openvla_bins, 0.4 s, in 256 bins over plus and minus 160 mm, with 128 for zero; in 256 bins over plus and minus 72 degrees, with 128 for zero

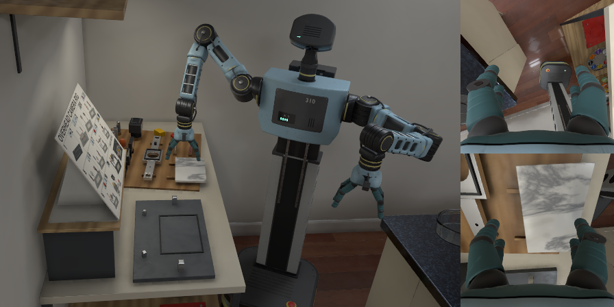R -200 9 1866, -9 88 46, 99 4 11, 112, tips 19 -66 131, 19 65 132, -19 65 131, -19 -65 131. L 376 153 1287, -9 88 46, -95 -22 24, 112, tips 19 66 131, 19 -66 131, -19 -66 131, -19 66 131. Base. Camera 978, 9 -88 -46

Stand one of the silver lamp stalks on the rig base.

108 109 134 133 113 123 240 128 131 128 128 126 128 128 125 128 128 131 128 128 128 128 128 128 128 255 128 128 128 128 128 128 128 128 128 128 128 128 128 128 128
